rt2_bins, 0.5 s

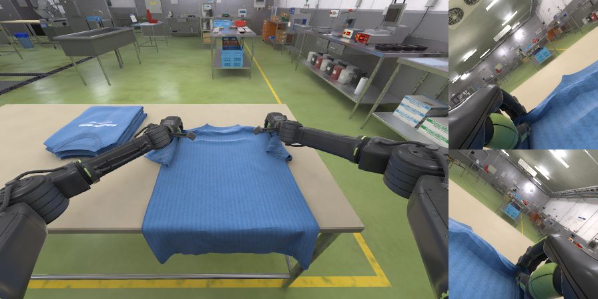R 750 -198 828, 51 0 -86, 86 0 51, 0, tips 16 46 121, 23 59 126, 4 57 125, -13 52 122, -28 54 110. L 721 192 827, 50 0 -86, -86 0 -50, 0, tips 17 -46 121, 19 -62 126, 5 -57 125, -12 -53 122, -28 -56 109. Base. Head 0 40. Camera 106 0 1252, 77 0 -64, 0 -100 0

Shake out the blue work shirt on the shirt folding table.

0 129 128 128 128 128 128 254 128 128 128 128 128 128 128 128 128 128 128 128 128 128 128 129 128 128 128 128 128 255 128 128 128 128 128 128 128 128 128 128 128 128 128 128 128 176 127 128 128 128
